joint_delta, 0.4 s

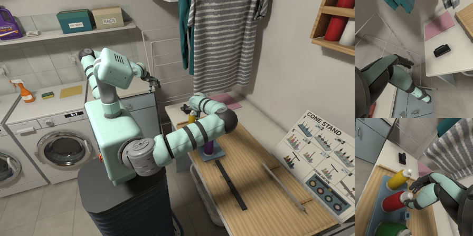R joints 101 35 -92 98 85 -51 62, 478 67 171, 0 0 -100, 67 74 0, 27, tips 13 19 105, 20 59 106, 6 59 105. L joints 28 126 -37 128 88 -47 79, 382 443 227, 0 0 -100, -94 -34 1, 81, tips 13 10 103, 18 -89 104, 3 -90 105. Torso joints 299. Base. Camera -52 -672 861, 38 70 -60, 86 -51 -6

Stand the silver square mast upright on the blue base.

R502578516516555503447501t500500500i500500500m500500500 L500499502500500497502500t500500500 B500500500
